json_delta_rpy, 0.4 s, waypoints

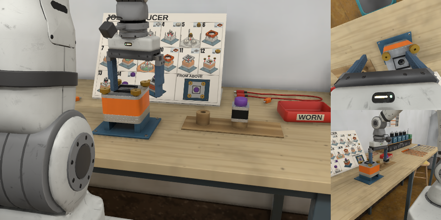R 459 9 120, 0 0 -100, 21 98 0, 110. Base. Camera -222 -220 334, 91 21 -35, 22 -97 -1

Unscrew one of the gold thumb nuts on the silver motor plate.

{"arm": {"position": {"x": 1.0, "y": 1.3, "z": 15.0}}}
